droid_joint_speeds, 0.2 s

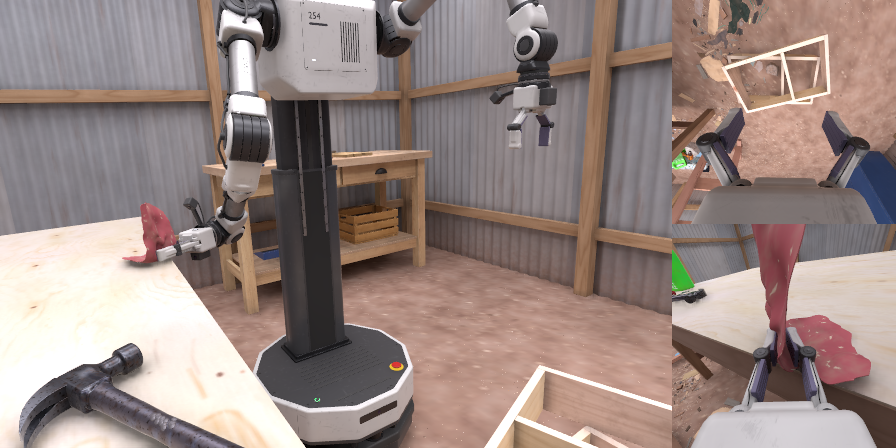R joints 42 13 90 54 110 -131, 191 -522 795, 50 -86 -4, -86 -49 -10, 15. L joints 118 0 96 0 -22 0, 563 250 980, 0 0 -100, 0 100 0, 96. Torso joints 817. Camera 1146 -615 1035, -84 49 -22, 51 86 -6

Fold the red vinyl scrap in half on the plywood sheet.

[0.06, 0.02, 0.13, 0.00, 0.06, 0.03, 0.93, 0.00, 0.01, 0.00, 0.00, 0.00, -0.01, 0.00, 0.000]
